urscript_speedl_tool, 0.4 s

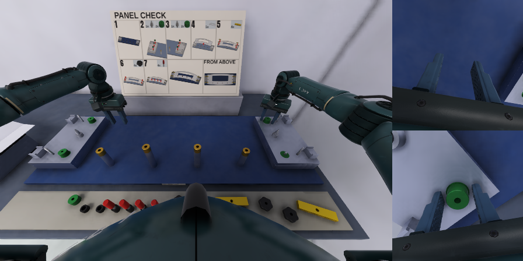R 360 436 502, 1 100 -1, -86 1 52, 42. L -338 383 432, 0 100 0, -100 0 0, 42. Base. Head 0 46. Camera 494, 0 72 70, 100 0 0

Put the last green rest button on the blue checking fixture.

speedl(in_tool([0.004, 0.001, -0.041, 0.00, 0.00, 0.00]), a=5) # right
rq_move(157) # right
speedl(in_tool([0.000, 0.000, 0.000, 0.00, 0.00, 0.00]), a=5) # left
rq_move(158) # left
set_base([0.000, 0.000, 0.000])
set_head([0.00, 0.00])
